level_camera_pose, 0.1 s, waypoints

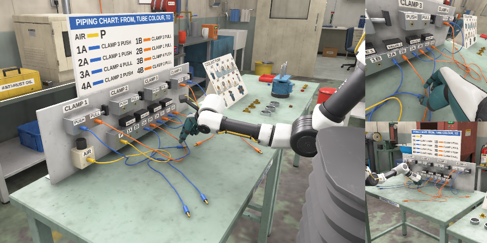R -1 483 999, -47 88 0, 1 1 100, 11, tips 15 29 124, 15 65 126, 6 43 74, -10 41 66, -21 39 60. Base. Camera 528, 0 38 92, 100 -1 0
R500621500453588500501501600011t500500500i500500500m500500500r500500500l500500500 B500500500

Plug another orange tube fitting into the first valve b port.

R498622499453588500501501600010i501499499m500499499l500500499
